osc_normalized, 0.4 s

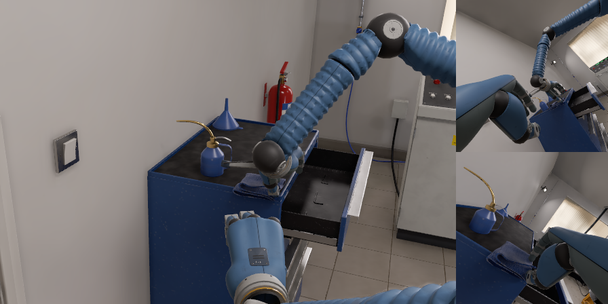R 704 -308 182, 0 -41 -91, 0 -91 41, 54, tips 27 60 197, 37 116 200, 7 164 199, -22 164 194. L 635 169 246, 32 -70 -64, -27 58 -77, 35, tips 26 -45 198, 37 -105 200, 7 -105 199, -22 -106 194. Camera 411 1042 840, 30 -88 -37, -94 -33 4

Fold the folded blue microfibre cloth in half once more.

[0.004, -0.043, 0.035, 0.000, 0.000, 0.000, 0.31, 0.000, 0.000, 0.000, 0.000, 0.000, 0.000, 0.000, 0.000, 0.000, 0.000, 0.000, 0.000, 0.000, 0.000, 0.000, 0.000, 0.000, 0.000, 0.55, 0.000, 0.000, 0.000, 0.000, 0.000, 0.000, 0.000, 0.000, 0.000, 0.000, 0.000, 0.000]
